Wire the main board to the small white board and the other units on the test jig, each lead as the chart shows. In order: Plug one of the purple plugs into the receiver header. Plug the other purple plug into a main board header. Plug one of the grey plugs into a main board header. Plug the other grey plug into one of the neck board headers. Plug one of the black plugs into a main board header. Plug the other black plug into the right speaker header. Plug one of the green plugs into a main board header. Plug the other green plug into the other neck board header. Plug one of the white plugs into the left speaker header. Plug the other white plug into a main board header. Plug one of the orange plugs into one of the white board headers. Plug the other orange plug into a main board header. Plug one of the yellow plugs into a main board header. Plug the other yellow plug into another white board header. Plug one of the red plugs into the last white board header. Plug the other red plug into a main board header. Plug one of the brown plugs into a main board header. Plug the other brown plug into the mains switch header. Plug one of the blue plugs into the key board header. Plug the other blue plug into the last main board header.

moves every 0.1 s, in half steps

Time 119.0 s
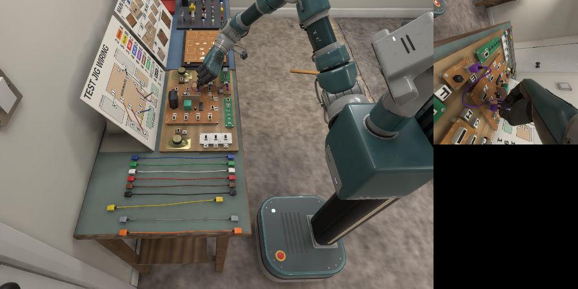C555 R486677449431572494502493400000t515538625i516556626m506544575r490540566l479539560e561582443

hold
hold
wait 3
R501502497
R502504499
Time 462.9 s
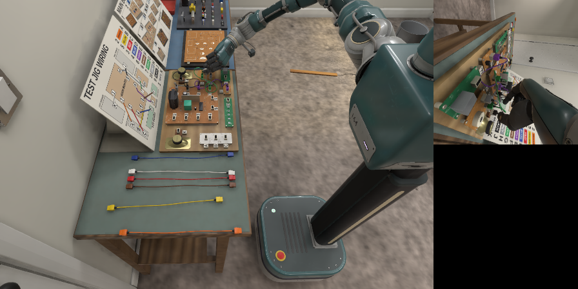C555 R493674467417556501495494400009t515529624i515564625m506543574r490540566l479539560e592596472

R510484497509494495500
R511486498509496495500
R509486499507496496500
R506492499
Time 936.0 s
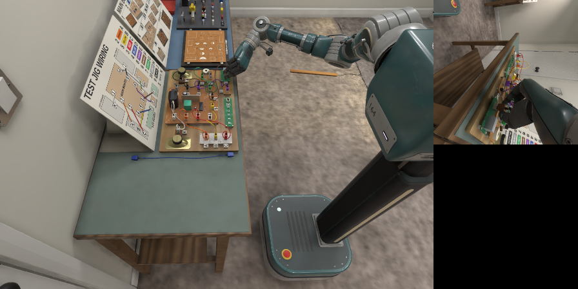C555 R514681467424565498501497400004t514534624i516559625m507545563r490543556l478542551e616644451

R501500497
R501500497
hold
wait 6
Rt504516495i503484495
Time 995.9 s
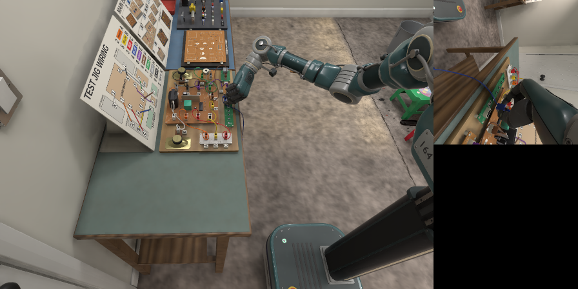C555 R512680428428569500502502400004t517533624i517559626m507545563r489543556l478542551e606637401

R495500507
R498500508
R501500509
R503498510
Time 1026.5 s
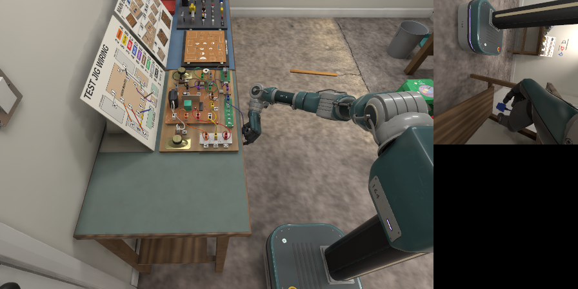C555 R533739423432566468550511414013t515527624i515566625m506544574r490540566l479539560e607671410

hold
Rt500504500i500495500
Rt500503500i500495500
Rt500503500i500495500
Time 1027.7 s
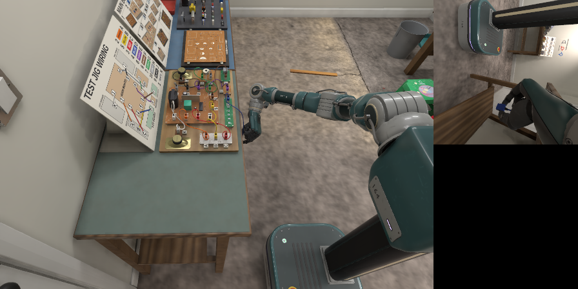C555 R533739423432566468550511414004t514532624i516559625m506544569r490540561l479540555e607671410

Rt502513496i502488496m500500497l500500498
Ri502487496m500500497r500501497l500500498
Rt501514496m500500497l500501498
Ri502486495m500500497r500501498
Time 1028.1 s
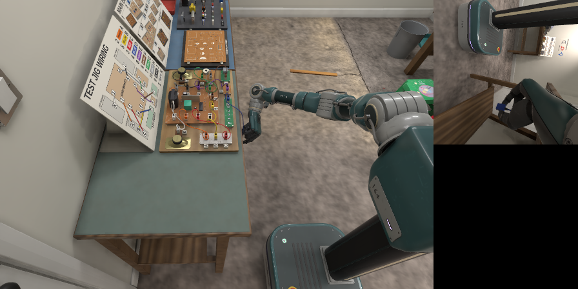C555 R533739423432566468550511414004t515533624i516559626m506544565r490541558l479540552e607671410

hold
hold
Rt502514496m500501499r500501499l500501499
hold
hold
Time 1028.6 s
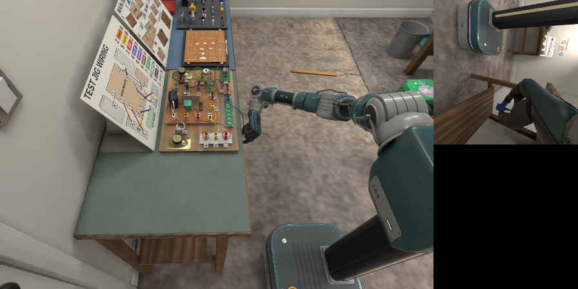C555 R533739423432566468550511414004t515533624i516558625m506545563r490542556l478542551e607671410

R503494498
R508488498
R511480498
R511476498
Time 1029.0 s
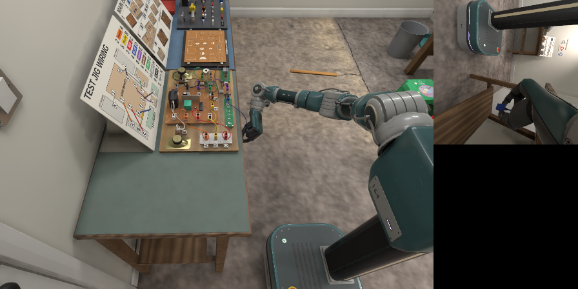C555 R534736423432566468550511414004t515533624i516558625m506545563r490542556l478542551e610670411

R512472497
R514466496498502501500
R516460495e528496500
R516456495497504499500
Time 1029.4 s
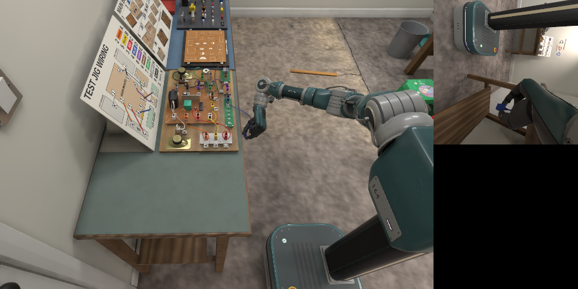C555 R537729423432566469549510414004t515533624i516558625m506545563r490542556l478542551e616668411

R515454494496506500500
R512452493496506500500
R511452491496508500500
R508450493496510500500
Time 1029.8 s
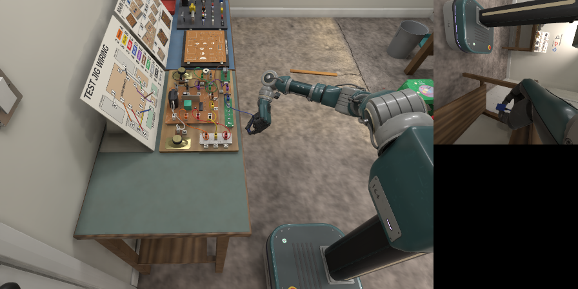C555 R540718421430565471544507410004t515533624i516558625m506545563r490542556l478542551e623666411

R508450493494510501500
R506448494494510501500
R508450493494510501500
R507452492494510501500
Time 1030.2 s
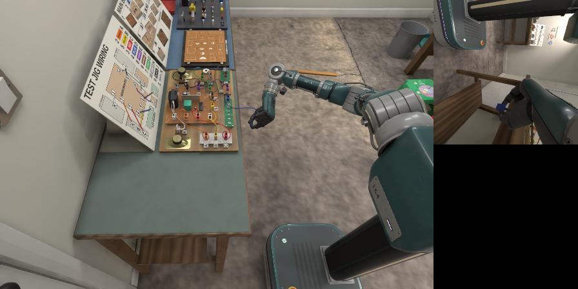C555 R541707420427564474537503407004t515533624i516558625m506545563r490542556l478542551e630664411

R507452492496510500500
R504450491496510500500e518502492
R501450490497512502500
R501450490498512501500
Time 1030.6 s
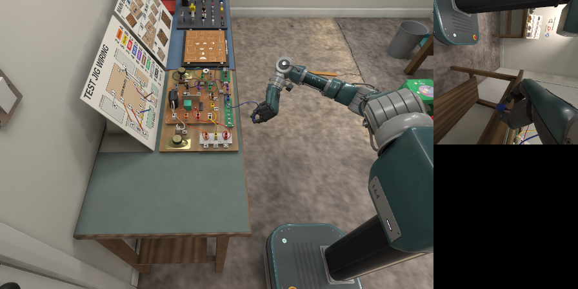C555 R542696419425563479528501404004t515533624i516558625m506545563r490542556l478542551e635664409

R499450491498512501500
R497452490498514501500
R496452489498514501500
R493452488498514501500
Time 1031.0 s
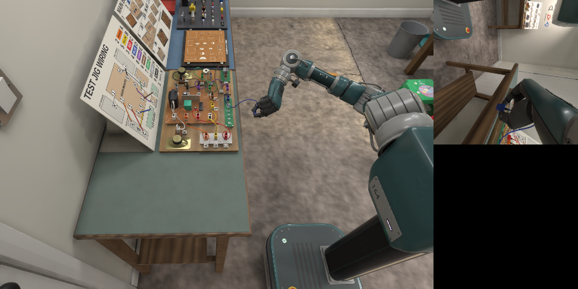C555 R541686417423562486518500402004t515533624i516558625m506545563r490542556l478542551e639663407

R490454487499512503500
R484456488499512503500
R480458489500510500500
R477462488500510500500
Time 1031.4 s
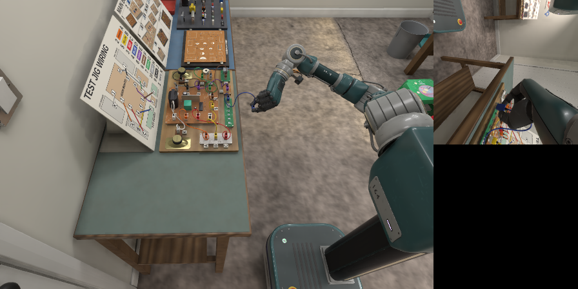C555 R537676415422562492510500400004t515533624i516558625m506545563r490542556l478542551e639662408

R472464488501508502500
R469466490501508502500
R469470490498506501500
R472476491498504501500
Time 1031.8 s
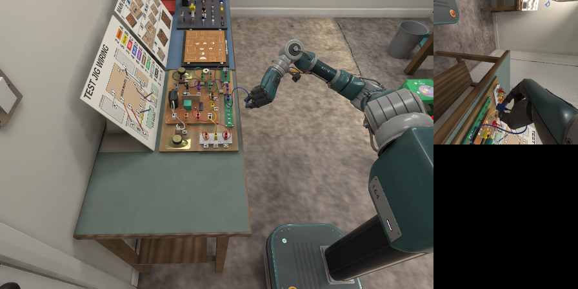C555 R531669414421561496504500400004t515533624i516558625m506545563r490542556l478542551e636661410

R477482492500504500500
R480484493501504502500
R485486495
R491490496500502500500
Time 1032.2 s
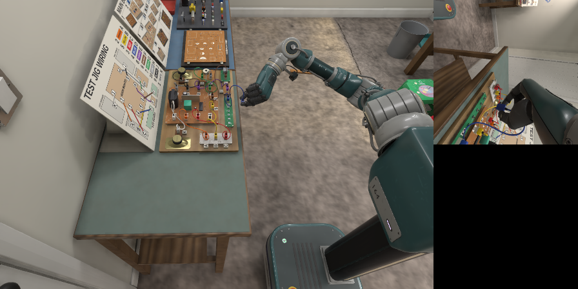C555 R527666413421561498502500400004t515533624i516558625m506545563r490542556l478542551e633660413

hold
R499498498
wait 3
R498500497
R494502497
R492502498
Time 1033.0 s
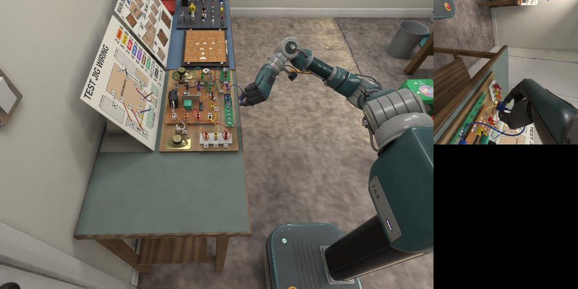C555 R526666413421561499502500400004t515533624i516558625m506545563r490542556l478542551e633660413

R492502498
R491504496
R491504496
R491502496
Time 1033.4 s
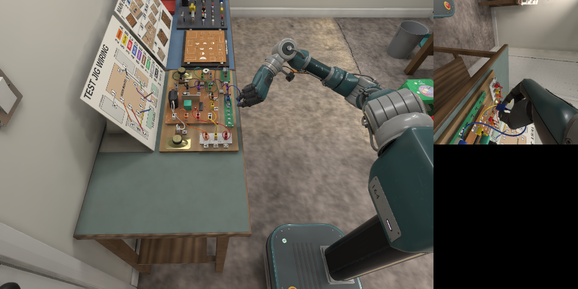C555 R523667413421561498502500400004t515533624i516558625m506545563r490542556l478542551e631659414

R491502496
R492502498
R492504498
R490504499
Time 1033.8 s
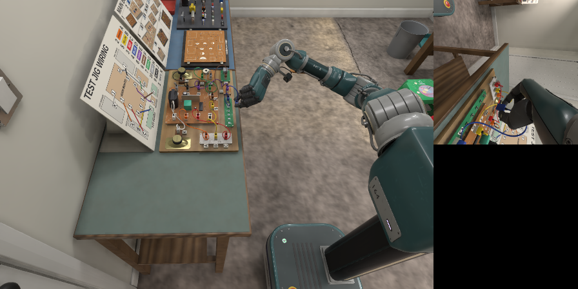C555 R521668412421561499502500400004t515533624i516558625m506545563r490542556l478542551e630659415

R490502499
R491502496
R491504496
R491504496
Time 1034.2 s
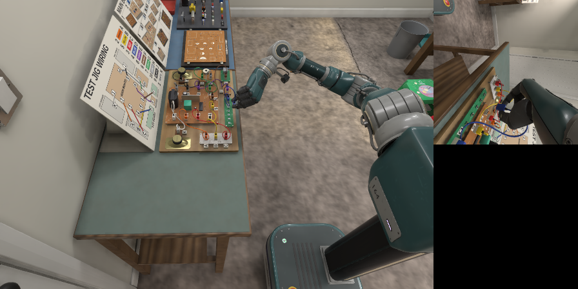C555 R519669412421561499502500400004t515533624i516558625m506545563r490542556l478542551e628659415

R491502496
R491502496
R491504496
R490504499
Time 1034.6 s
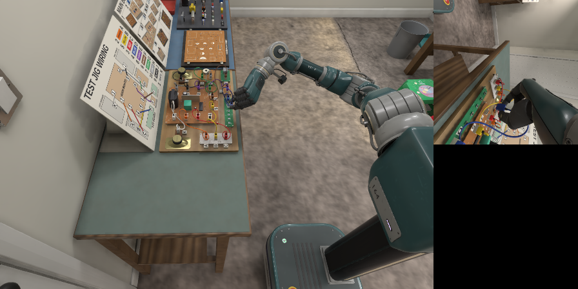C555 R517670412421561499502500400004t515533624i516558625m506545563r490542556l478542551e627659416

R490504499
R491504496
R491502496
R491502496
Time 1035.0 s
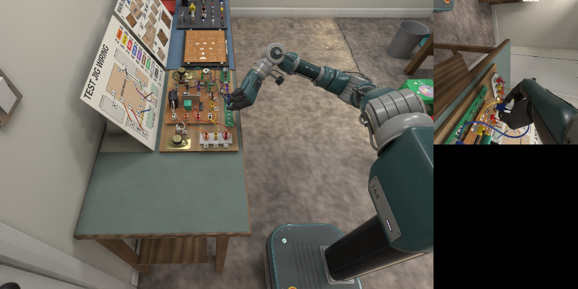C555 R514671412421561499502500400004t515533624i516558625m506545563r490542556l478542551e625658417

R489502497
R490502499501500502500
R492504498
R491504496
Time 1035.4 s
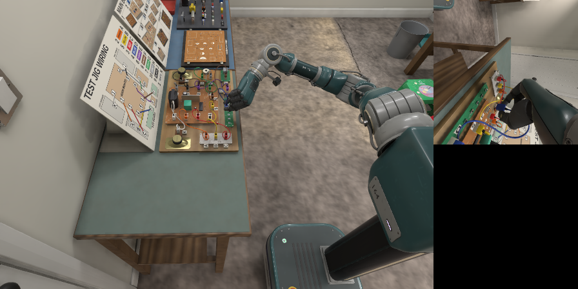C555 R512672412421561499502500400004t515533624i516558625m506545563r490542556l478542551e623658418

R491504496
R492504498
R492504498
R489504497
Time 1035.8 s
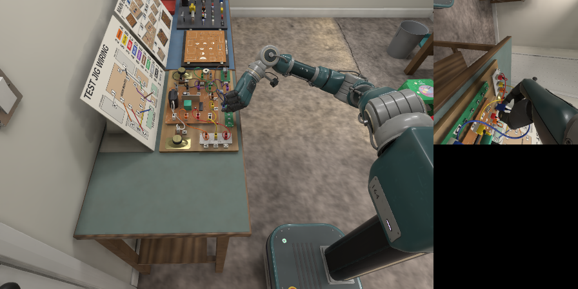C555 R510673411421561499502500400004t515533624i516558625m506545563r490542556l478542551e622658418

R489504497
R492504498
R492504498
R492504498
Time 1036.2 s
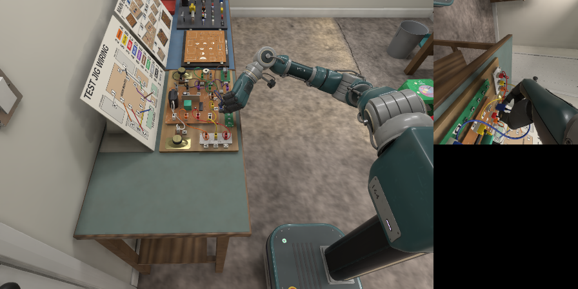C555 R507674411421561499502500400004t515533624i516558625m506545563r490542556l478542551e620658419

R492504498e487504498
R490504499
R492506498
R492506498
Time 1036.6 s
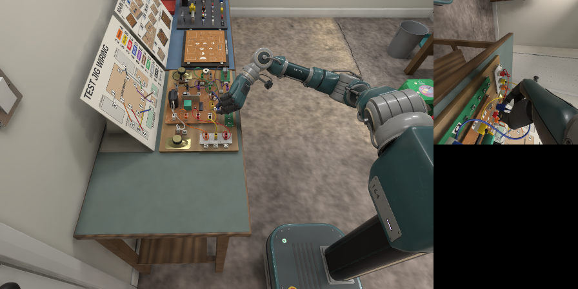C555 R505676411421561499502500400004t515533624i516558625m506545563r490542556l478542551e618658419

R491504496
R491504496
R492504498
R492504498
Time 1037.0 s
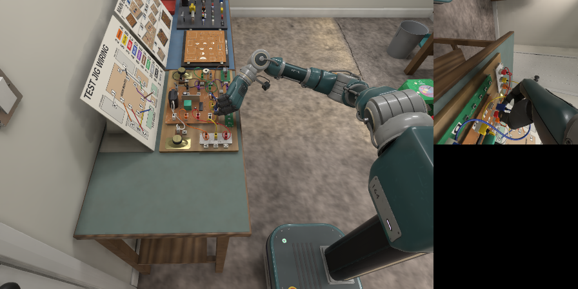C555 R503677411421561499502500400004t515533624i516558625m506545563r490542556l478542551e616658419

R493504495
R493502495
R493504495
R491504496
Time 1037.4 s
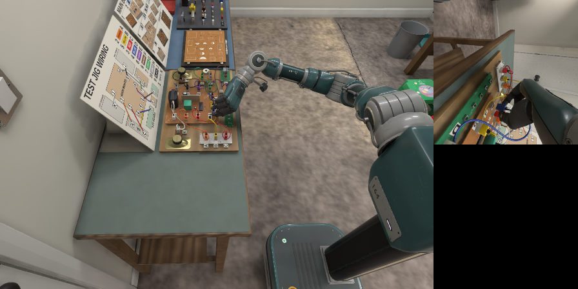C555 R501678411421561499502500400004t515533624i516558625m506545563r490542556l478542551e614658419

R491504496
R491504496
R493504495
R493502495
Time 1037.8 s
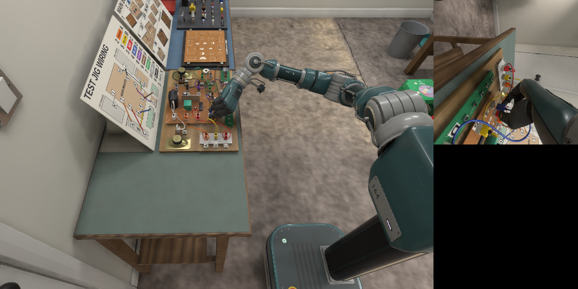C555 R499679410421561499502500400004t515533624i516558625m506545563r490542556l478542551e612658420

R494504494
hold
R501500497
hold
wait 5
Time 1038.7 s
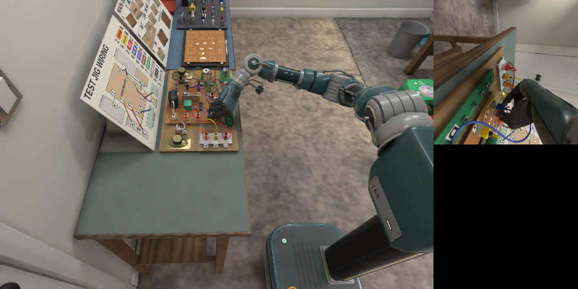C555 R497680410421561499502500400004t515533624i516558625m506545563r490542556l478542551e611658420

R503498501499498498500
R503500501
R502500499499498498500
R502500499497498499500
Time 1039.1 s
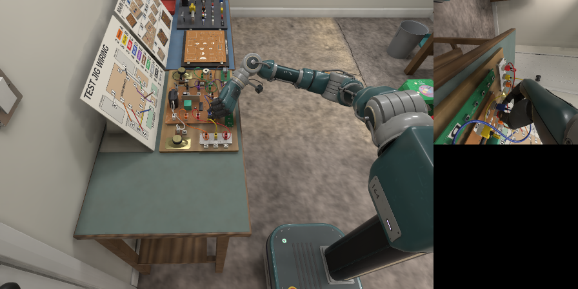C555 R498680410421562497503499400004t515533624i516558625m506545563r490542556l478542551e611658420

R502498499497498499500
R502498499499498498500
R502498499
hold
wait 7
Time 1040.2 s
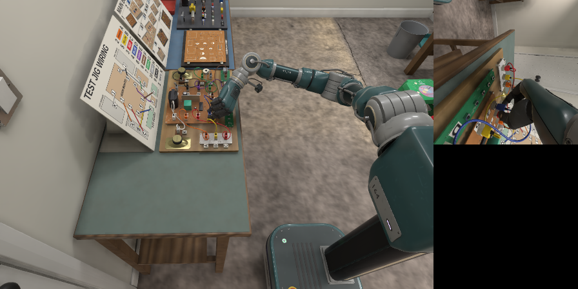C555 R498680410422562495504498400004t515533624i516558625m506545563r490542556l478542551e610657420

hold
R503500498
R503500498500498500500
R502500496
R502500496
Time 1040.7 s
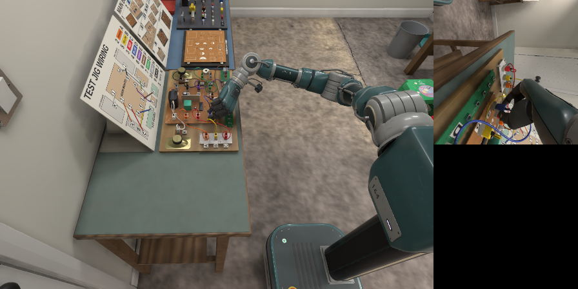C555 R498681410422562495505498400004t515533624i516558625m506545563r490542556l478542551e610657420

R503500498498500501500
hold
hold
R501498497
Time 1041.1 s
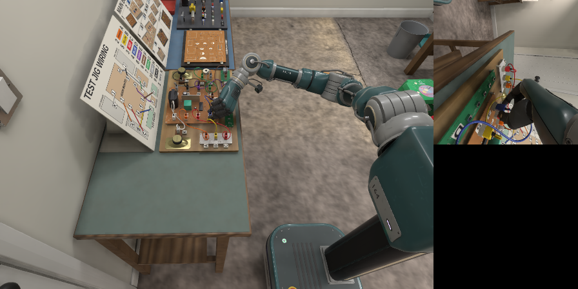C555 R498681410422562494505497400004t515533624i516558625m506545563r490542556l478542551e610658420

hold
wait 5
R502500499
hold
R502500499
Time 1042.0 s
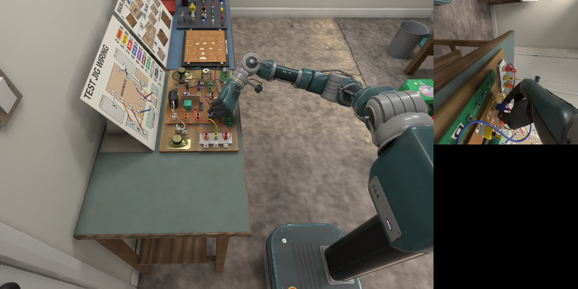C555 R498681410422562494505497400004t515533624i516558625m506545563r490542556l478542551e610658420

R502502499
hold
R501502497
R501502497
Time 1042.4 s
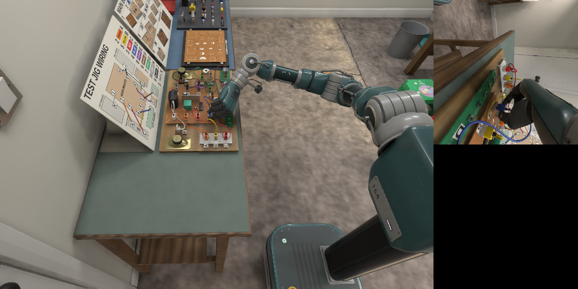C555 R498681410422562494505497400004t514533624i516558625m506545563r490542556l478542551e610658420

R502504499
hold
R503504498
R502498499
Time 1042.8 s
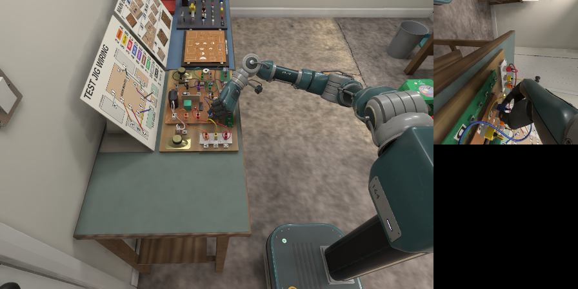C555 R498682410422562494505497400004t514533624i516558625m506545563r490542556l478542551e610658420

hold
hold
hold
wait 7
Rt503516495i503484494r499501500
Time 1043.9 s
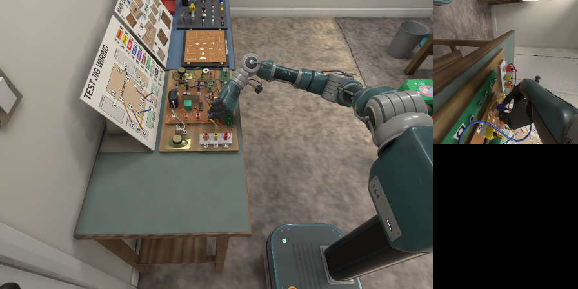C555 R498682410422562494505497400004t514533624i516558625m506545563r490542556l478542551e610658420

Rt503517495i503483494
hold
Ri503482493
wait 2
R503500498
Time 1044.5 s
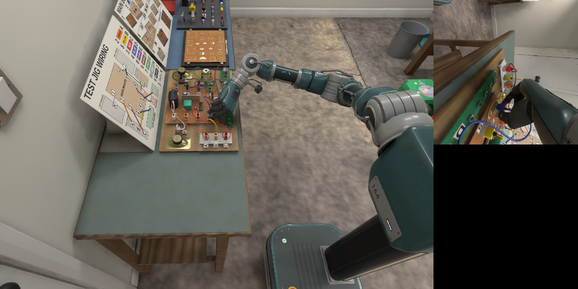C555 R498681410422562494505497400004t515533624i516558626m506545563r490543556l478542551e610658420

R503502498497500499500
hold
R502504499497502499500
R502504499496502500500
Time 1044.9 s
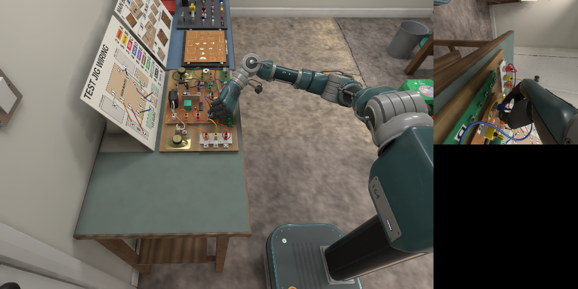C555 R498682410422562493505495400004t514533624i516558626m506545563r490543556l478542551e610658420

R502504499495502499500
R502506499495502499500
hold
R503508498497502499500
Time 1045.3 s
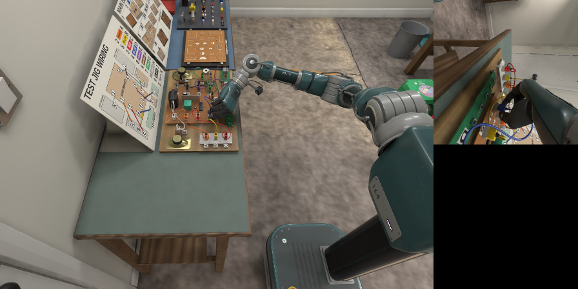C555 R498682410422562492503492400004t513533624i516558626m506545563r490543556l478542551e610659419

hold
R502510499
R501510497499500498500t506517494
R502510496497500499500
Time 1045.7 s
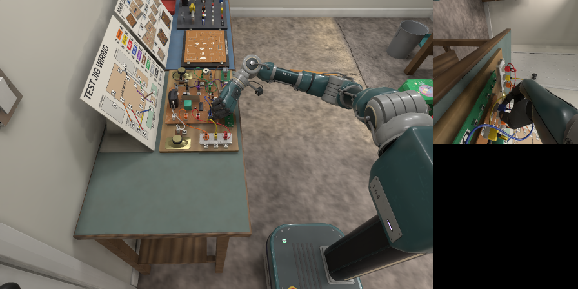C555 R498682410422562492503491400004t513533624i516558626m506545563r490543556l478542551e610660419

R503510498
R503512498499500498500
R503512498498502497500
hold
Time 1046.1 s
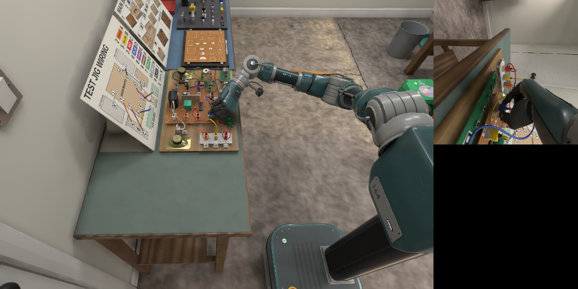C555 R498683410422562492502489401003t513534624i516559626m506545563r490543556l478542551e611660418

R503512498499500498500
R502514496499500498500t507516495i503482493
hold
hold
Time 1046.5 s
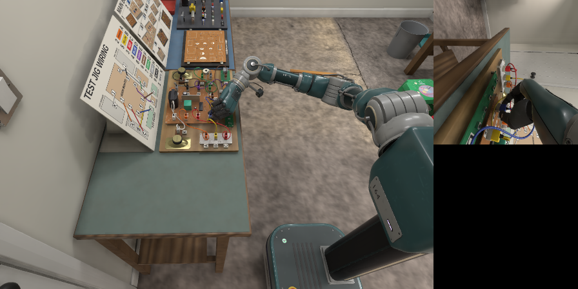C555 R498683410422562492501488401003t512534624i516559626m506545563r490543556l478542551e611661418

hold
R503508498
hold
hold
Rt508516495
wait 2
R502506496502498499500
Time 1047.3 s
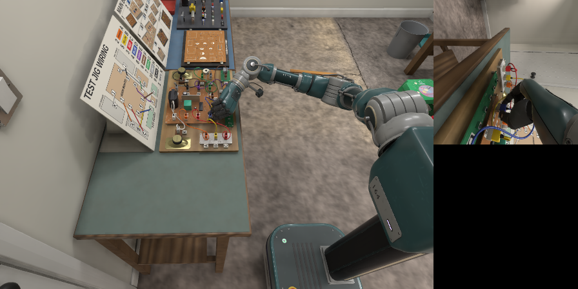C555 R498683410422561492501488401003t513534624i516559626m506545563r490543556l478542551e611661418

R501504497503498498500
R501502497505498497500
R501502497506496499500
R502502496504496500500
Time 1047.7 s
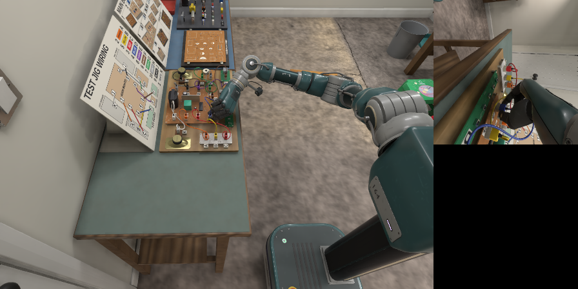C555 R498683410422562492503492400004t514533624i516559626m506545563r490543556l478542551e610660419

R502500496504498500500
R501500497507498500500
R501498497
R502498499503498501500
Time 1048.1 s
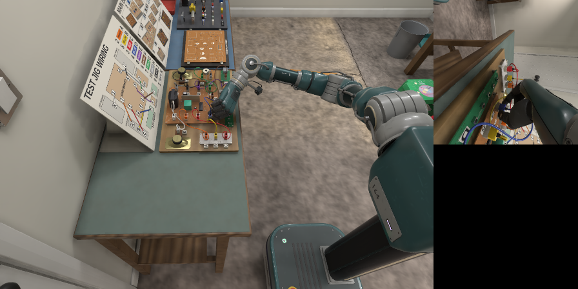C555 R498683410422562494505495400004t516533624i516559626m506545563r490543556l478542551e610659419

hold
hold
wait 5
R502498496
hold
